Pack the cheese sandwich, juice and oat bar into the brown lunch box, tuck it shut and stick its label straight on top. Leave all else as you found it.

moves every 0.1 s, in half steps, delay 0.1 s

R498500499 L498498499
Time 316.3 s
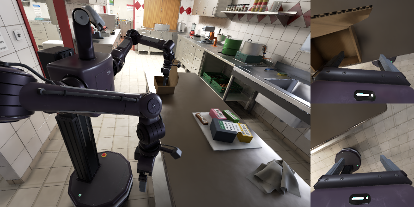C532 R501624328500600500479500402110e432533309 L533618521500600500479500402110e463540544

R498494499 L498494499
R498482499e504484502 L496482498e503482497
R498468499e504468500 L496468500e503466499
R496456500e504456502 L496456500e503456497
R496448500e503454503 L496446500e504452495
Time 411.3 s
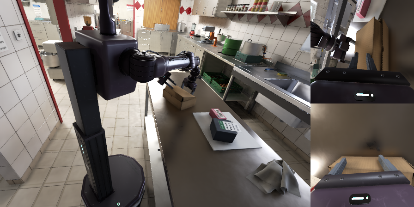C532 R578638516490598517553520417100e545549443 L550617503582557488443574465024e427561547

L496538498
L497532497
L497518497
hold
hold
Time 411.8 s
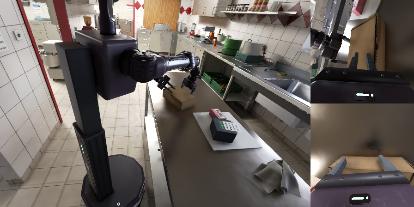C532 R578638516490598517553520417100e545549443 L549625503582556489444575465024e427565545

R497470497 L497476497
R500442500 L494450493e501472507
R504420502 L494428493
R502418501500502500500 L492424492
R502430501 L493438495
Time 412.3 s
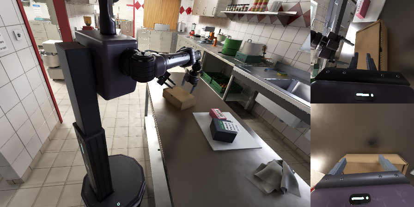C532 R579625518490598517552520417100e545544443 L548614502582556489444575465024e426560547

R501454498 L497460497
R499478497 L499480497
hold
hold
R495498491
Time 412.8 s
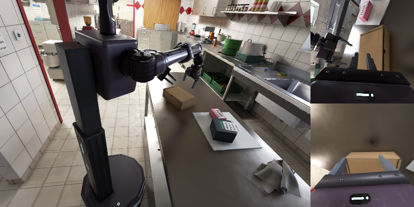C532 R580617519490598517552520417100e541540447 L548607502582557489443575465024e426557548

hold
R495498491
B499499500
B496496500
B492491500
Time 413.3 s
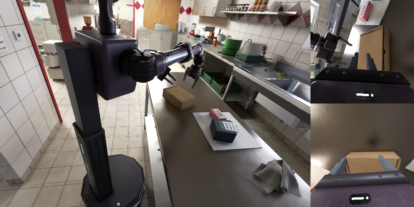C532 R580617519490598517552520417100e541540446 L548607501582556489444575465024e426557547

B488485500
B483480500
B479476500
B476473499
B473469499
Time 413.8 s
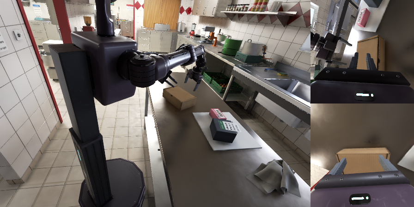C532 R581617505490598517552520417100e542539434 L548607488582556488443575465024e426557536

B469464500
B466460500
B463457500
B460455499
B458452499
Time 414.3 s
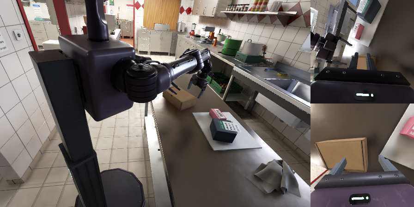C532 R582617477490598517552520417100e543540408 L549607460582556488443575465024e427557509

B456450500
B455448500
B454447500
B453446499
B453446499
